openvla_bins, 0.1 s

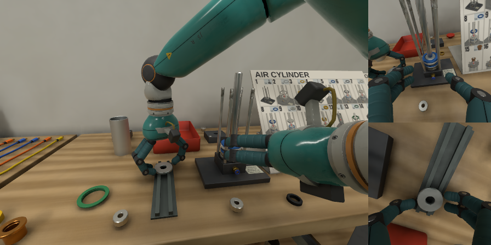R -54 119 371, 0 95 30, -85 16 -51, 50, tips 0 -34 131, 12 33 132, -12 33 132. L 127 57 265, -15 19 97, 98 17 12, 61, tips 0 40 145, 12 -39 147, -12 -38 146. Base. Head -9 17. Camera 239, 0 -96 -30

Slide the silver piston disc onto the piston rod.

128 123 127 128 128 128 101 128 128 128 128 128 128 128 128 128 128 128 128 128 128 128 123 128 128 128 128 128 128 128 128 128 128 128 128 128 128
